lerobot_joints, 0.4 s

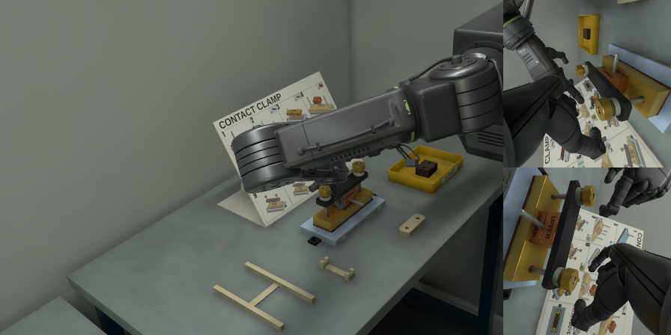R joints 39 34 -81 121 -12 -81 20, 460 -78 144, 54 -48 -69, 66 75 -1, 29, tips 11 10 93, 14 66 92, 5 37 55, -9 35 49, -18 34 44. L joints 76 48 -118 118 -12 -25 26, 464 69 145, 73 -8 -68, 11 99 0, 28, tips 15 -13 91, 13 -69 93, 5 -37 55, -8 -35 49, -18 -34 44. Torso joints 872. Base. Camera -260 971 832, 64 -60 -48, -72 -68 -11
{"right_j1.pos": 38.9, "right_j2.pos": 33.9, "right_j3.pos": -80.8, "right_j4.pos": 120.7, "right_j5.pos": -12.0, "right_j6.pos": -81.2, "right_j7.pos": 20.3, "right_grip.pos": 36, "right_thumb_x.pos": 10.7, "right_thumb_y.pos": 9.8, "right_thumb_z.pos": 92.6, "right_index_x.pos": 14.4, "right_index_y.pos": 65.6, "right_index_z.pos": 91.7, "right_middle_x.pos": 5.4, "right_middle_y.pos": 36.7, "right_middle_z.pos": 55.5, "right_ring_x.pos": -8.6, "right_ring_y.pos": 35.2, "right_ring_z.pos": 48.6, "right_little_x.pos": -18.5, "right_little_y.pos": 34.1, "right_little_z.pos": 44.3, "left_j1.pos": 76.1, "left_j2.pos": 48.0, "left_j3.pos": -118.5, "left_j4.pos": 118.4, "left_j5.pos": -12.0, "left_j6.pos": -24.9, "left_j7.pos": 25.8, "left_grip.pos": 35, "left_thumb_x.pos": 15.1, "left_thumb_y.pos": -12.5, "left_thumb_z.pos": 90.8, "left_index_x.pos": 12.5, "left_index_y.pos": -69.1, "left_index_z.pos": 93.0, "left_middle_x.pos": 5.4, "left_middle_y.pos": -36.8, "left_middle_z.pos": 55.5, "left_ring_x.pos": -8.4, "left_ring_y.pos": -35.1, "left_ring_z.pos": 49.0, "left_little_x.pos": -18.2, "left_little_y.pos": -34.4, "left_little_z.pos": 44.3, "t1.pos": 871.6, "forward.pos": 0.0, "left.pos": 0.0, "turn_left.pos": 0.0}

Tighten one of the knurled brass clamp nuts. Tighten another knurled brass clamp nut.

{"right_j1.pos": 28.2, "right_j2.pos": 50.9, "right_j3.pos": -63.1, "right_j4.pos": 136.6, "right_j5.pos": 5.8, "right_j6.pos": -76.1, "right_j7.pos": 14.5, "right_grip.pos": 50, "right_thumb_x.pos": 12.1, "right_thumb_y.pos": 3.2, "right_thumb_z.pos": 97.2, "right_index_x.pos": 12.4, "right_index_y.pos": 75.5, "right_index_z.pos": 97.7, "right_middle_x.pos": 5.4, "right_middle_y.pos": 37.0, "right_middle_z.pos": 61.5, "right_ring_x.pos": -8.6, "right_ring_y.pos": 34.2, "right_ring_z.pos": 52.7, "right_little_x.pos": -18.5, "right_little_y.pos": 33.1, "right_little_z.pos": 47.3, "left_j1.pos": 86.5, "left_j2.pos": 57.8, "left_j3.pos": -125.3, "left_j4.pos": 134.0, "left_j5.pos": 7.0, "left_j6.pos": -42.6, "left_j7.pos": 30.8, "left_grip.pos": 50, "left_thumb_x.pos": 13.1, "left_thumb_y.pos": -3.5, "left_thumb_z.pos": 97.8, "left_index_x.pos": 12.5, "left_index_y.pos": -76.1, "left_index_z.pos": 99.0, "left_middle_x.pos": 5.4, "left_middle_y.pos": -36.2, "left_middle_z.pos": 61.7, "left_ring_x.pos": -8.4, "left_ring_y.pos": -33.9, "left_ring_z.pos": 54.3, "left_little_x.pos": -18.1, "left_little_y.pos": -33.7, "left_little_z.pos": 48.1, "t1.pos": 871.3, "forward.pos": -0.1, "left.pos": 0.0, "turn_left.pos": 0.0}
